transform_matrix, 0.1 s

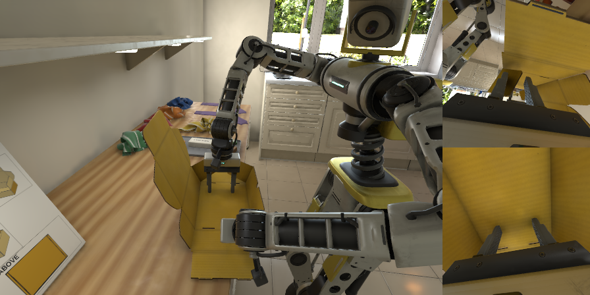R 429 -3 15, 0 0 -100, 100 1 0, 64. L 379 233 42, -1 -74 -67, 100 -2 0, 35. Base. Camera 448 740 487, -2 -92 -40, -100 1 2
right matrix: -0.005 1.000 0.000 0.429 1.000 0.005 0.000 -0.003 0.000 0.000 -1.000 0.015; gripper: 0.064
left matrix: 0.012 1.000 -0.012 0.379 0.669 -0.017 -0.743 0.233 -0.743 0.001 -0.669 0.042; gripper: 0.035
base: 0.000 0.000 0.000

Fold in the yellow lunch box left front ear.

right matrix: -0.010 1.000 -0.006 0.428 1.000 0.010 -0.001 -0.004 -0.001 -0.006 -1.000 0.008; gripper: 0.065
left matrix: 0.018 1.000 -0.019 0.396 0.669 -0.026 -0.743 0.221 -0.743 0.001 -0.669 0.041
